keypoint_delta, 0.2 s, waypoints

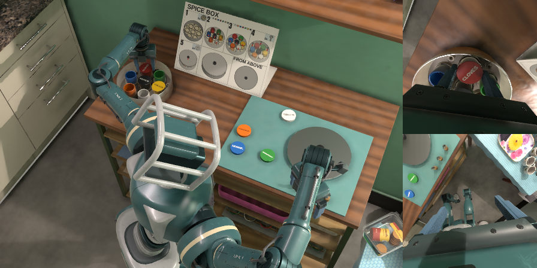R 248 1216 633, 0 100 0, 43 0 -90, 110. L -306 1491 1430, 0 100 0, 100 0 0, 57. Base. Camera 2348, -3 81 58, 100 4 0

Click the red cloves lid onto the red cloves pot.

R500500501 L500503500490500500510500500 B500500500
